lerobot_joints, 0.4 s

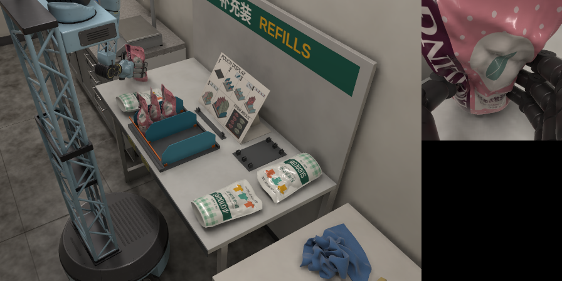R joints -49 101 10 94 26 -84 86, 496 465 92, 84 36 -40, 40 -92 2, 62, tips 0 -49 176, 30 37 178, 0 36 179, -30 33 179. Torso joints 991. Camera -361 -1431 1301, 44 61 -66, 81 -59 0
{"j1.pos": -48.9, "j2.pos": 101.2, "j3.pos": 9.8, "j4.pos": 93.5, "j5.pos": 25.7, "j6.pos": -84.0, "j7.pos": 86.2, "grip.pos": 41, "thumb_x.pos": 0.0, "thumb_y.pos": -49.0, "thumb_z.pos": 176.0, "index_x.pos": 30.3, "index_y.pos": 37.3, "index_z.pos": 178.4, "middle_x.pos": 0.0, "middle_y.pos": 36.1, "middle_z.pos": 178.8, "ring_x.pos": -30.3, "ring_y.pos": 32.6, "ring_z.pos": 178.7, "t1.pos": 990.7}

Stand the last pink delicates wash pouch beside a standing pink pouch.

{"j1.pos": -49.0, "j2.pos": 101.4, "j3.pos": 10.1, "j4.pos": 94.1, "j5.pos": 25.7, "j6.pos": -84.9, "j7.pos": 86.5, "grip.pos": 80, "thumb_x.pos": 0.0, "thumb_y.pos": -81.0, "thumb_z.pos": 179.4, "index_x.pos": 30.3, "index_y.pos": 80.2, "index_z.pos": 180.7, "middle_x.pos": 0.0, "middle_y.pos": 76.1, "middle_z.pos": 181.3, "ring_x.pos": -30.3, "ring_y.pos": 79.5, "ring_z.pos": 181.2, "t1.pos": 990.6}
